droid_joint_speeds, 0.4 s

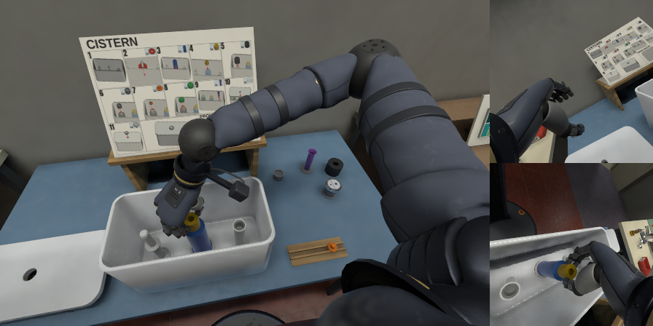R joints 96 32 -105 120 93 -52 -30, 381 -24 201, 21 -14 -97, -36 91 -21, 26, tips 15 27 124, 24 68 125, 6 68 125, -10 40 62, -21 39 56. L joints -51 62 65 125 -70 40 161, 429 381 364, 47 -36 -81, -77 28 -57, 65, tips 15 -6 124, 21 -86 126, 4 -87 126, -13 -87 122, -27 -87 110. Torso joints 699. Base. Head -26 49. Camera 120 -34 667, 59 -28 -76, -44 -90 0

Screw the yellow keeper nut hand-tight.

[-0.07, -0.06, 0.05, 0.29, -1.09, -0.39, 2.44, 0.89, 0.003, 0.019, -0.007, 0.000, -0.010, -0.003, -0.002, -0.007, -0.001, 0.000, -0.001, -0.007, -0.002, 0.003, -0.005, 0.00, 0.00, 0.00, 0.00, 0.00, 0.00, -0.01, 0.32, 0.000, 0.000, 0.000, 0.000, 0.000, 0.000, 0.000, 0.000, 0.000, 0.000, 0.000, 0.000, 0.000, 0.000, 0.000, 0.001, 0.000, 0.000, 0.000, 0.00, 0.00]
